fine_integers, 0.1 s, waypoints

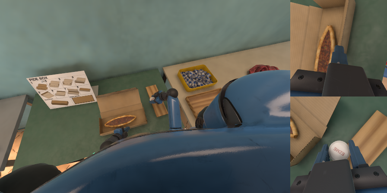R 426 -192 105, 38 44 -81, 76 -65 1, 48. L 263 65 81, 46 -49 -74, -84 3 -55, 0. Base. Camera 92 -20 841, 45 -15 -88, -31 -95 0
42646,-19160,10497,-25166,-11649,-8108,4800,26273,6488,8135,-18417,22198,-11124,0,0,0,0

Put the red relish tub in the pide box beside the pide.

40495,-17011,10380,-24171,-13187,-7702,4608,26298,6488,8130,-18419,22199,-11122,0,32,-24,-2
